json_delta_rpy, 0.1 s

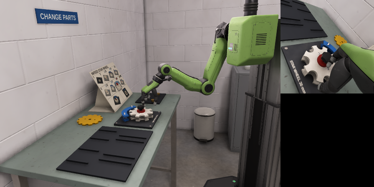R 555 -141 85, 0 -2 -100, 100 8 0, 32, tips 15 13 125, 15 76 125, 7 44 74, -10 40 66. Base. Camera 798 1038 512, -16 -95 -29, -98 18 -5

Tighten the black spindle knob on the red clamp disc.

{"arm": {"position": {"x": -0.9, "y": 2.1, "z": 0.0}, "rotation": {"roll": 0.6, "pitch": 0.1, "yaw": -0.1}, "grip": 0.36}}
